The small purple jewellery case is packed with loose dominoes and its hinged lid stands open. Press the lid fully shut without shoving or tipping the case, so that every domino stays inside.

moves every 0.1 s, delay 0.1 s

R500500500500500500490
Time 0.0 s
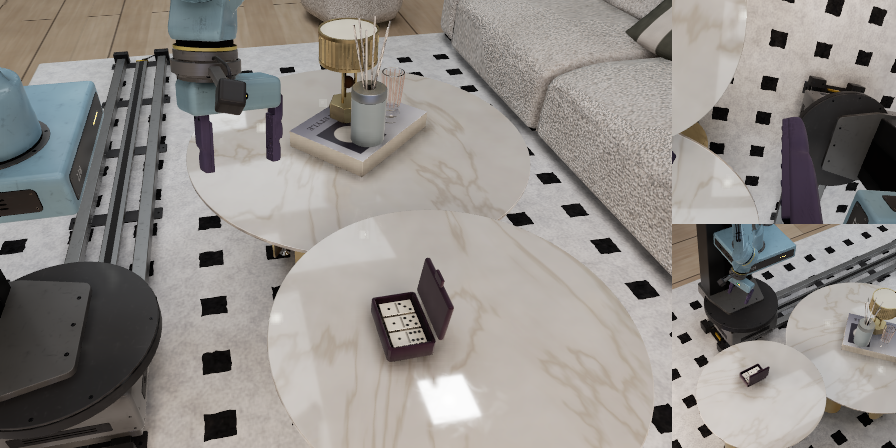C541 R465585368497596471421480442072e406484395

R505503501500498498500
R514508501501495495481
R524515502501493492500
R532520502501490489486
R538523503500488488500
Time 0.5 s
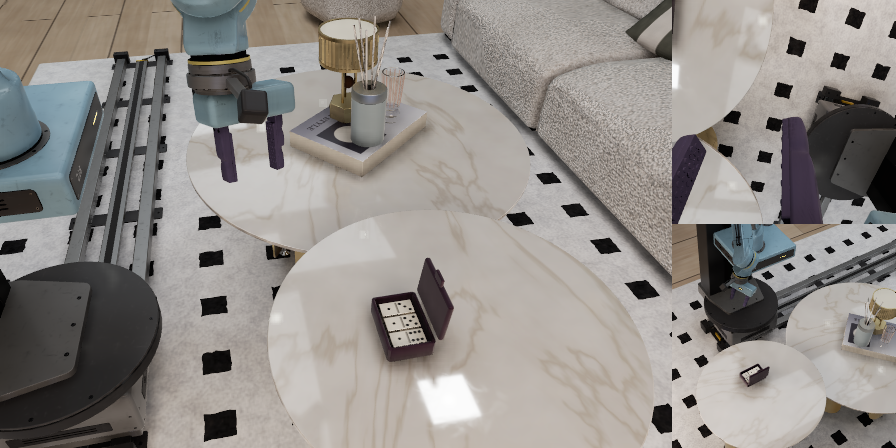C541 R473590368508596473425488435049e408485393

R541525503500487489486
R543526504499486489500
R544527503498486488486
R542525503497486488500
R540524503497487488500
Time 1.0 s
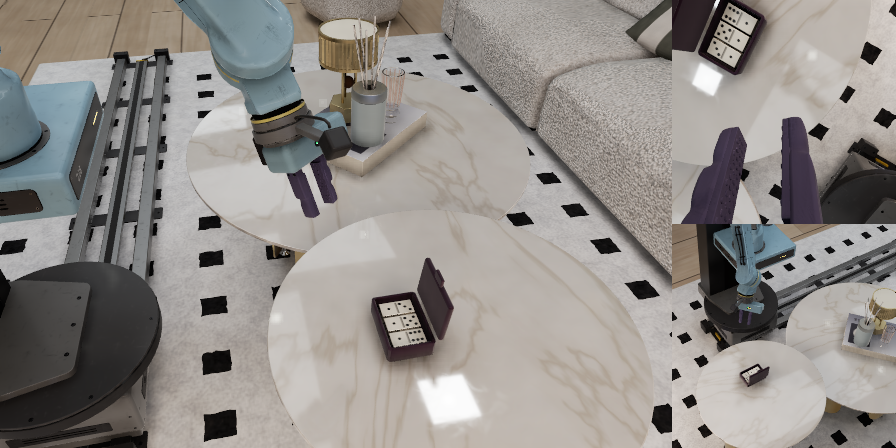C541 R496604370534591476442500419021e422496389

R535521503497489490489
R527516503497492493500
R521511502498494494500
R519508501498494494500
R519508500497494494490
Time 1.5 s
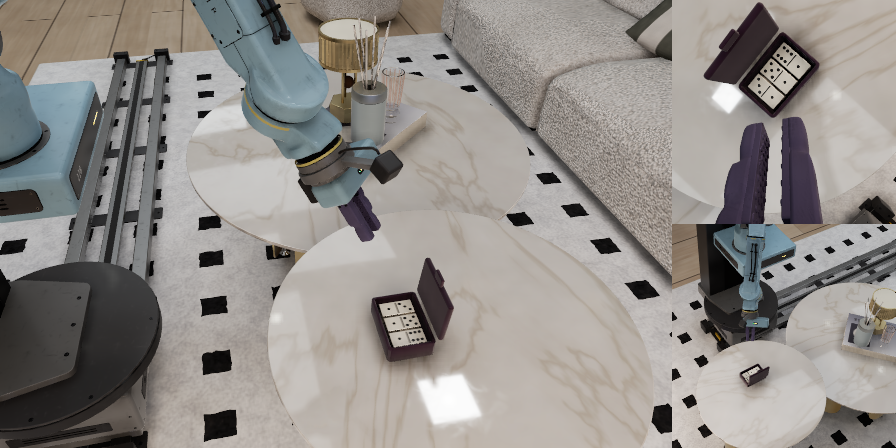C541 R511614372550584480457505410010e439506404

R526514502496493493500
R535519502495491490500
R538522503494490489500
R534520503494491490500
R526515502495493492500
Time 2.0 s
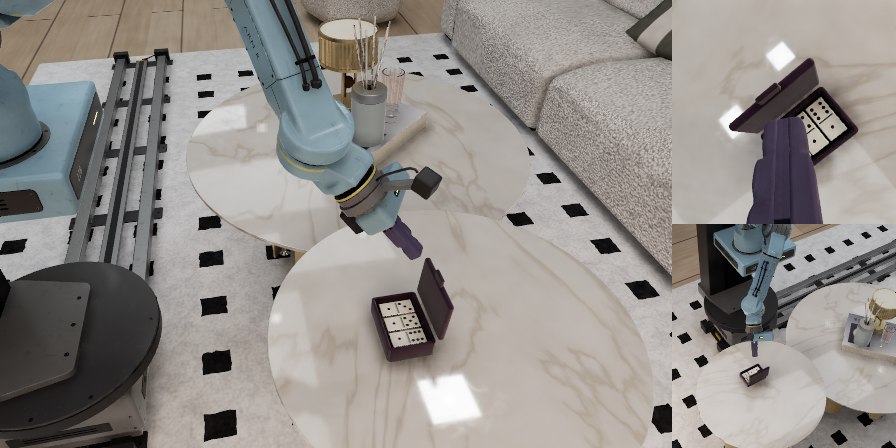C541 R528623373566573483472503404000e454523420

R518511501496495494500
R510506501498497496500
R504503501
hold
hold
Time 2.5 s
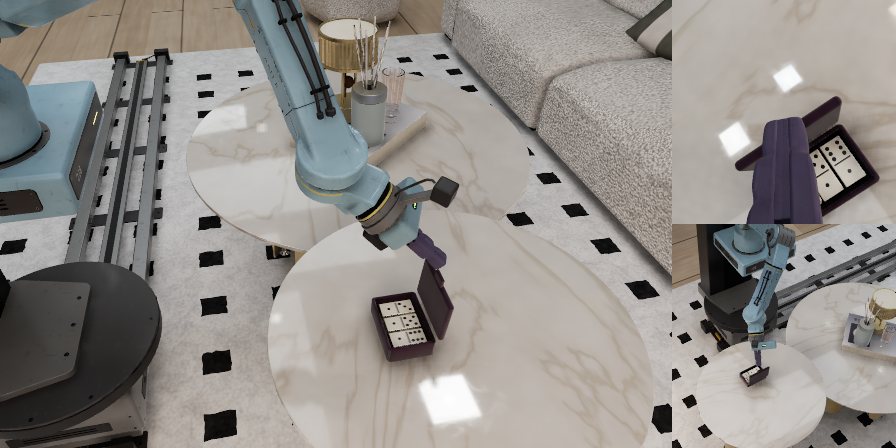C541 R535627374573567484478500402000e459533423

R501500500
R507501502
R515504505e503508497
R521508507e504512497
R522511507e506517498
R517514506e506518499
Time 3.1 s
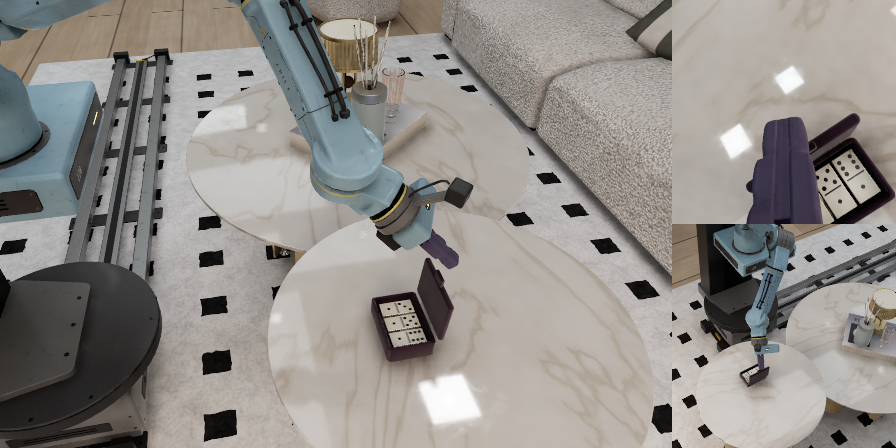C541 R540629376572567484478500402000e460537422

R510515504e506518500
R500513500e503511502
R491509499e502505503
R484506497e500499504
R481503496e499496504
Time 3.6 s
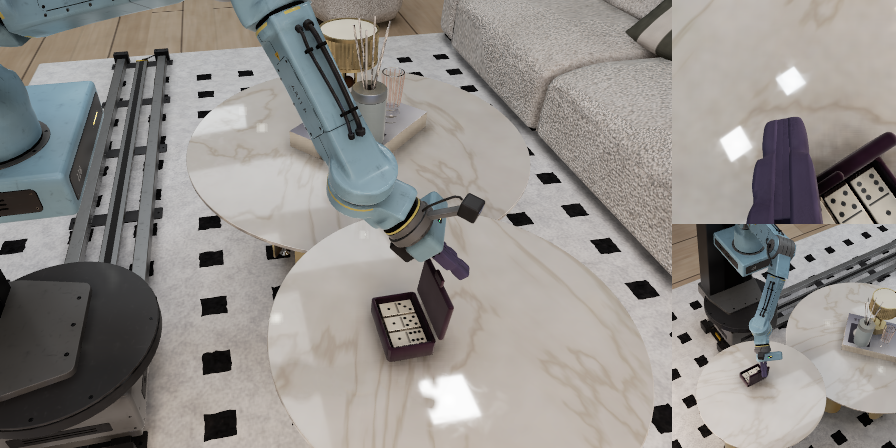C541 R543636377572567484478500402000e462544422

R478502495e498493503
R475505495
R475509495
R476511495
R478514495
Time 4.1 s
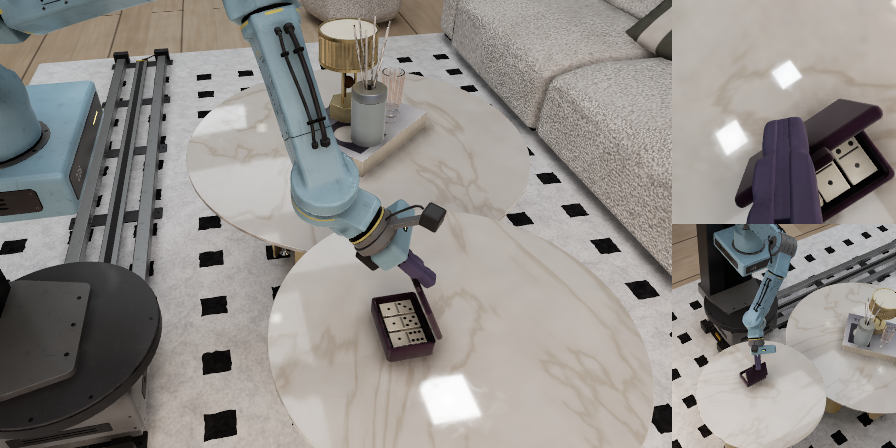C541 R530638374573567484478500402000e462541424

R479516495
R482517496
R487515497
R491513498
R494510498
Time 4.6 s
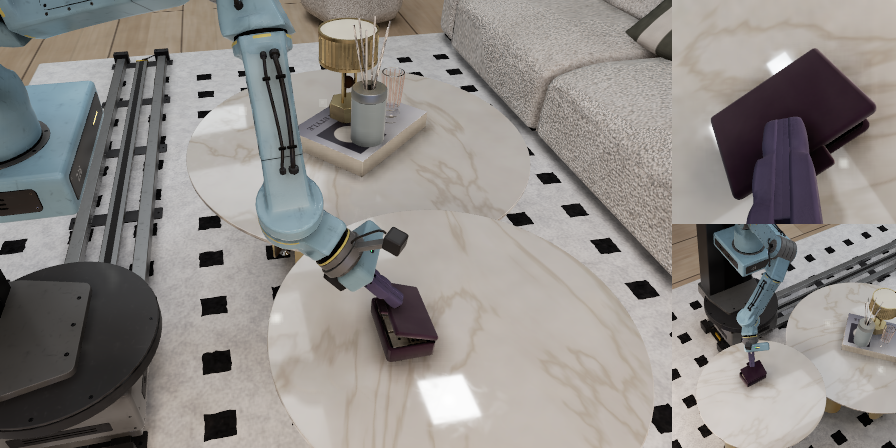C541 R521646372573567484478500402000e463545423

R496509499
R497507499
R499506500
R500505500
hold
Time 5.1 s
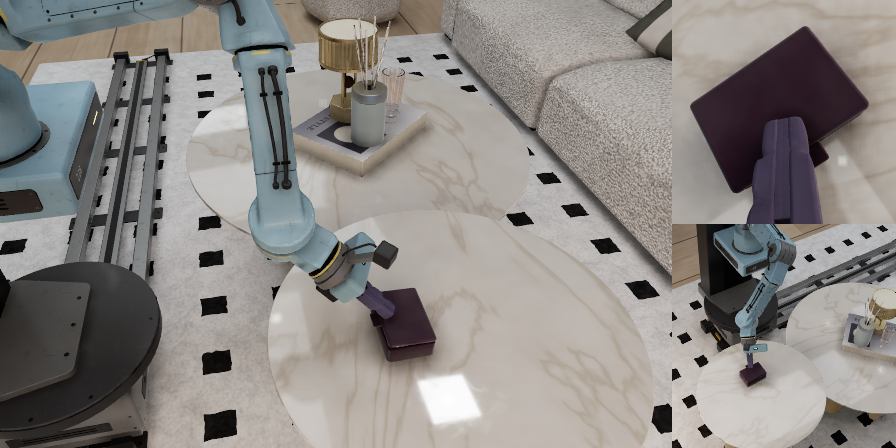C541 R519650372573567484478500402000e463549423

hold
R498492501
R496481501500500500530
R488469502
R480463504500500500540
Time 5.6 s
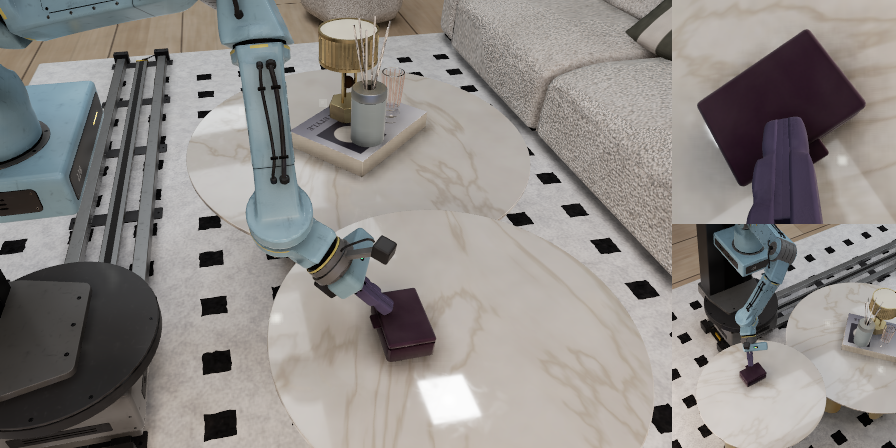C541 R518647372573567484478500402000e463546424

R472461507500500500540
R468467508500500500540
R469474507500500500539e486469503
R473480507e487474501
R481487505
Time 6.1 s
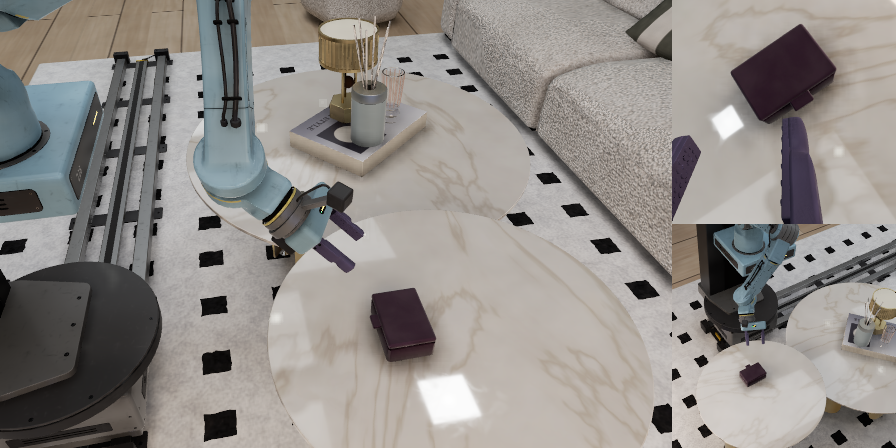C541 R503628375573567484478500402062e455526427

R489493503
R495497501
hold
hold
hold
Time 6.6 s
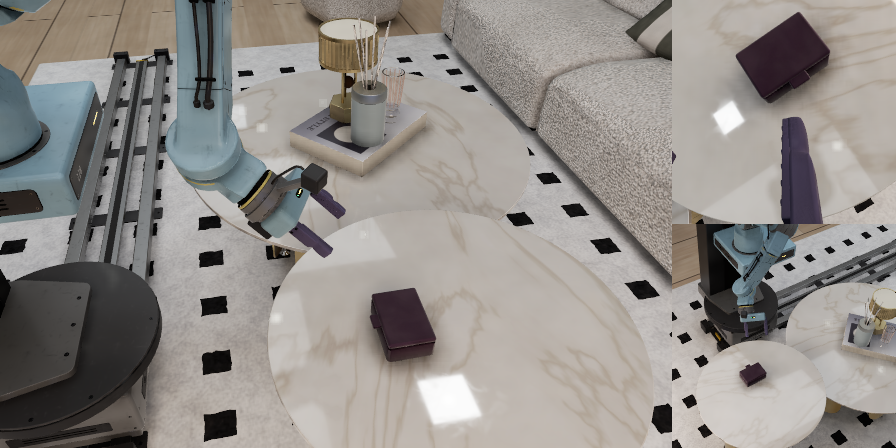C541 R497624377573567484478500402072e453521427

hold
hold
hold
hold
hold
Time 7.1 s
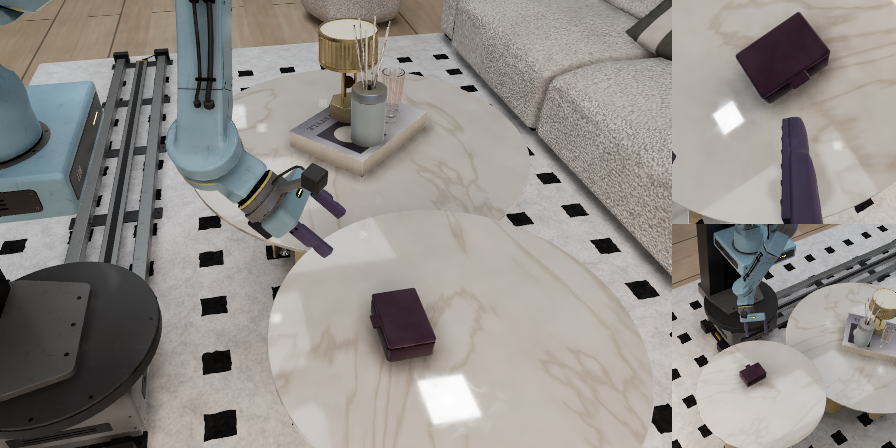C541 R497624377573567484478500402072e453521427

hold
hold
hold
hold
hold
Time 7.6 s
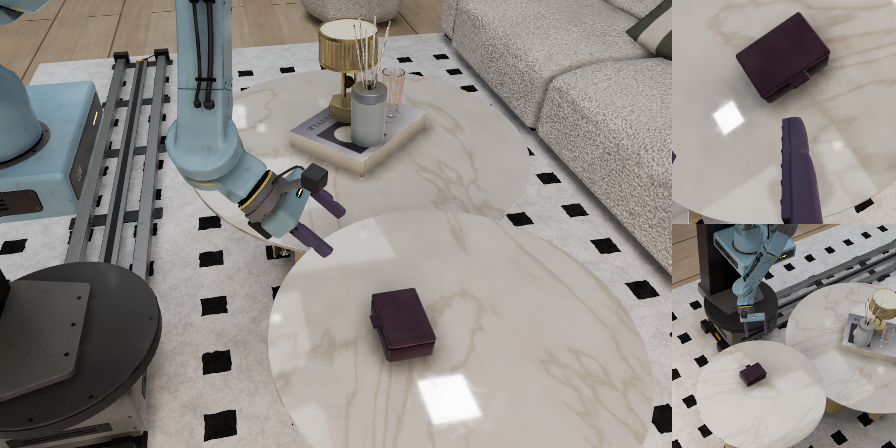C541 R497624377573567484478500402072e453521427

done
